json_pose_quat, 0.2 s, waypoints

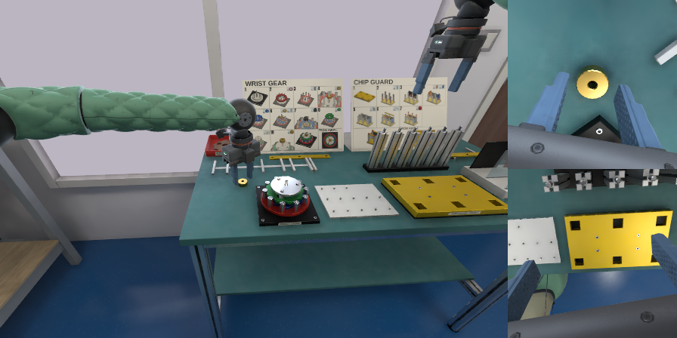R 613 -643 298, 0 0 -100, 0 -100 0, 110. L 700 -118 29, 0 0 -100, 42 -91 0, 46. Base. Camera 147 -26 424, 82 -19 -54, -23 -97 0
{"right": {"position": [0.613, -0.643, 0.298], "rotation": [0.001, -1.000, 0.000, 0.001], "gripper": 0.110}, "left": {"position": [0.700, -0.118, 0.029], "rotation": [0.000, -0.976, -0.216, 0.002], "gripper": 0.046}, "base": [0.000, 0.000, 0.000]}

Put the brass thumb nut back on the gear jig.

{"left": {"position": [0.700, -0.117, 0.023]}}
